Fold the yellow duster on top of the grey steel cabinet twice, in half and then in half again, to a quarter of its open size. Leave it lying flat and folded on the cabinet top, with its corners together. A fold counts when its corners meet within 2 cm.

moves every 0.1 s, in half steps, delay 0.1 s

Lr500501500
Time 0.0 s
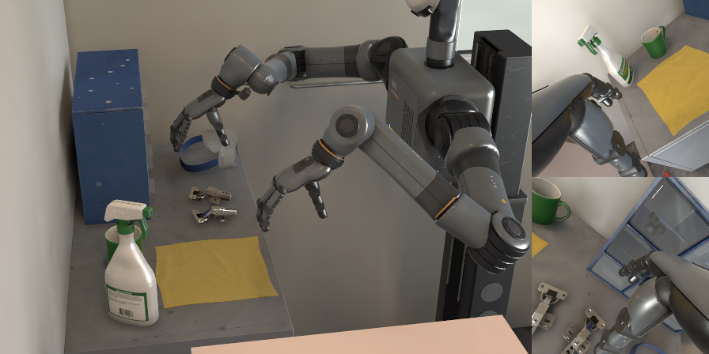C527 R463715712500600500401500487096t517487622i529606624m506607625r482607621e525696794 L513703603500600500599500513096t517513622i529394623m506393625r482393621e608705579

R502500493t500506502i499494501m500494500r501494500 L494502502t500495502i499506501m500506500r501506500
R503502482500498500500t500511502i499489501m500488500r501488500 L485506504t500489502i499511501m500512500r501512500
R503506466t500512501i499489501m500488500r501489500 L471510506500502500500i499511501m500512500r501512500
R504510452500496500500t500512500i499488500m500488500r501489500 L458514509t500489500i499512500m500512500r501512500
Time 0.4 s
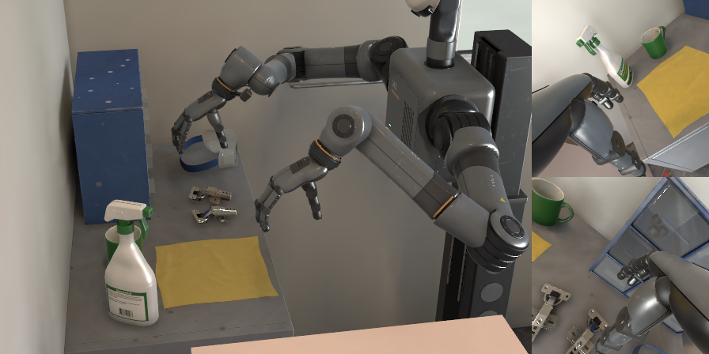C527 R464715710500600500401500486085t517495624i528597625m506598625r483598621e525696793 L511703604500600500599500513086t517505624i528403625m506402625r483402621e607704578

R505512441500496500500t500510500i499488500m500488500r501488500 L451518510500502500500t500490500i499512500m500512500r501512500
R507512440500496500500t500511500i499489500m500488500r501489500 L449522511t500490500i499511500m500512500r501512500
R508512438500496500500t500512500i499490500m500489500r501489500 L451524513500502503500t500489500i499510500m500511500r501511500
R510514440500496500500t500510500i500496500m500498500r500495500 L452526514t500490500i500505500m500505500r500505500
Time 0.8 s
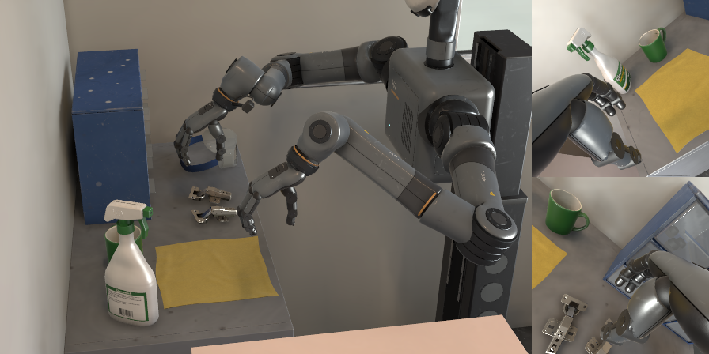C527 R465718697500600500401500483057t517509624i527583625m506583625r484584621e521697784 L501708606501600500599499512059t517493624i527417625m506417625r484417621e601699577

R508516441500496500500t500499500m500498500r500499500 L453528513501502502500t500501500i500501500m500501500r500503500
R507516440498494501500t500501500i500498500m500497500r500498500 L453530513501504502500t500492499i499507499m500504499
R507518440t500510498i499492499m500495499e490502456 L453534513t500499500i500502500m500502500
R507520442500496500500t501524495i499486497m500493498e490498456 L456538510500502500500t500494500i500504500m500502500
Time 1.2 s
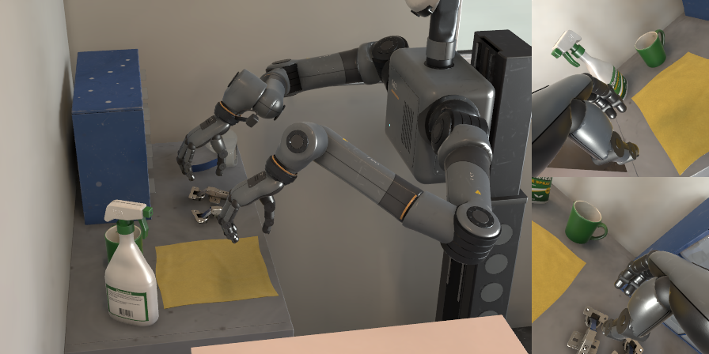C527 R466721684500600500402500480048t517514624i526578625m506579625r485579621e518698774 L491714609500600500600500509045t517485624i526424624m506422624r485422621e594699577

R507522442500496500500t500501500i500499500m500499500 L461540509500502500500t499500500i500498500
R508524444500496500500t500491501i501506501m500502501 L464542510
R508526444498494501500 L468544508501502502500t500501500
R506528445 L472548507i500499500
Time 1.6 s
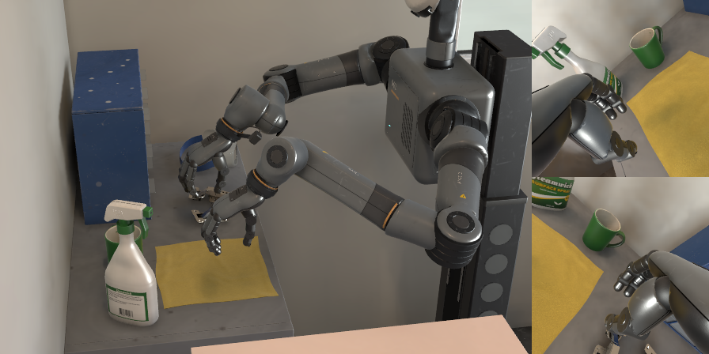C527 R468726672500600501403500477040t517519623i526576625m506577624r485578621e516699764 L482723611501600500600499508044t516484624i526423625m506423624r485422621e587702580

R507534450500496500500 L477550506500502503500
R507538452500496500500 L481552505498504501500
R506544461498496501500 L485554504
R504548471498496501500 L488552502
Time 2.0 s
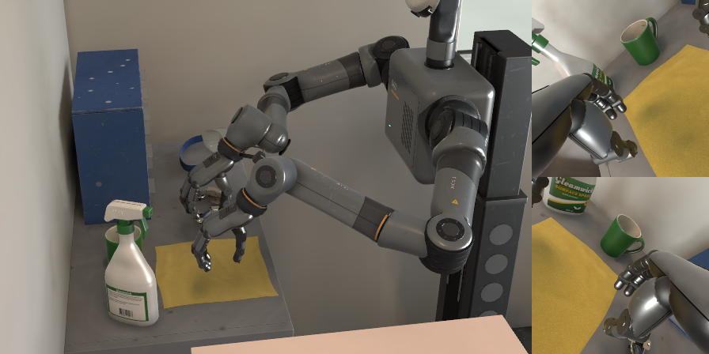C527 R469734661500600500404500474045t517516623i526577625m506578625r485578621e516701755 L477734612500600500600500506045t517484624i526423625m506423624r485422621e584707582

R503544482500496500500e505510491 L494544502
R502532490 L498530501500502500500
R500518497498498501500 L501518502
hold
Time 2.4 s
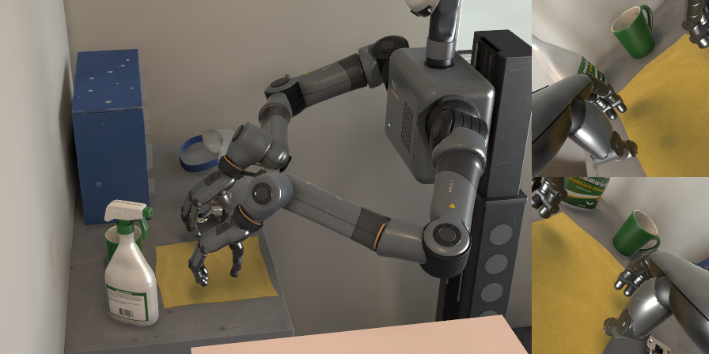C527 R469742657500600500404500472045t517516623i526577625m506578625r485578621e517703752 L476742612500600500600500505045t517484624i526423625m506423624r485422621e585710583

hold
hold
hold
R501520504502500499500 L503524503
R502540509500500497500 L505548506
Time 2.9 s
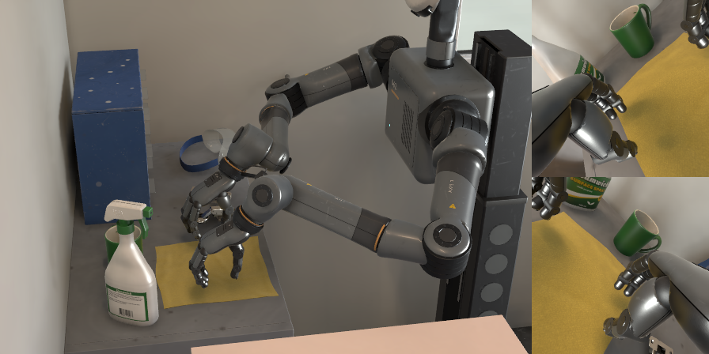C527 R469743657500600500404500471045t517516623i526577625m506578625r485578621e517704752 L476743613500600500600500505045t517484624i526423625m506423624r485422621e585711583

R501544507500500497500 L504550505500500497500
R500532503 L501534502
R500522500 L500522500
R500516500 L500514500
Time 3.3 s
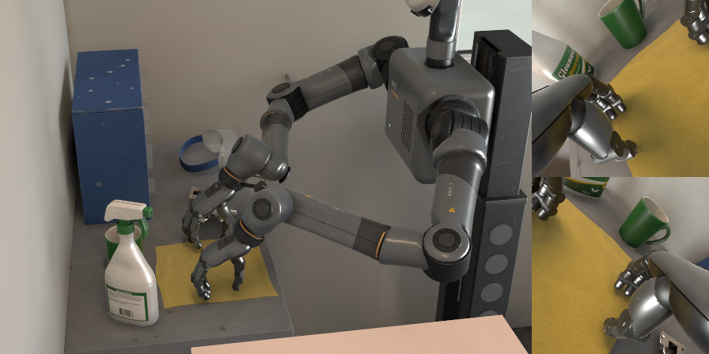C527 R469751658501600500404501471045t517516623i526577625m506578625r485578621e519707753 L477752613502600500600498505045t517484624i526423625m506423624r485422621e586714585

L500508500
hold
Lm500499500
hold
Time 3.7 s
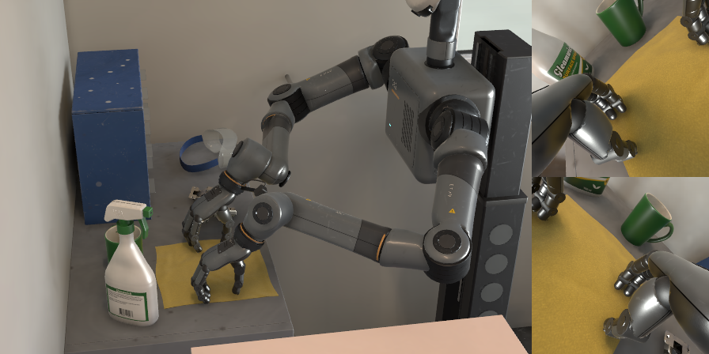C527 R469752658501600500404501471045t517516623i526577625m506578624r485578621e519708753 L477753613501600500600499505045t517484624i526423624m506423624r485422621e586715585

R500504500
R500508500 L502506499
R500510500 L500510500m500499501
L500510500
R500510500 Li500499501
Rt500503500i500497500m500498500r500497500 Lt500497500i500502501m500502501r500503500
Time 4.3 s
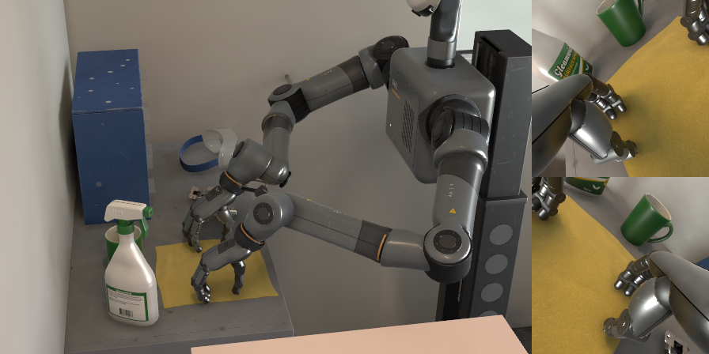C527 R469753658500600500404500471045t517516623i526577625m506578624r485578621e519709753 L477753613500600500600500505045t517484624i526423625m506423624r485422621e586715585

Rt500505500i500495500m500495500r500495500 Lt500495500i500505500m500505500r500505500
Rr500495500 Lt500495500i499506500m500505500r500505500
Rt500504500i500495500m500496500r500494500 Lt500495500i499506500m500505500r500505500
Rt500503500i500495500m500496500r500495500 Lt500495500i499506500m500505500r500505500
Rt500503500m500496500r500494500 Lt500495500i499506500m500505500r500505500
